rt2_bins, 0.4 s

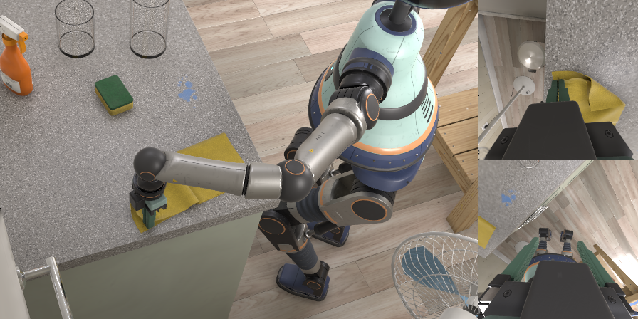R 383 -6 1155, 0 0 -100, 0 -100 0, 80. L 375 614 926, -2 1 -100, 83 -56 -3, 2. Camera 61 1343 2359, 11 -56 -82, -91 -38 14

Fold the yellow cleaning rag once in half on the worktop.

0 128 128 128 128 128 128 0 138 122 148 126 125 128 255
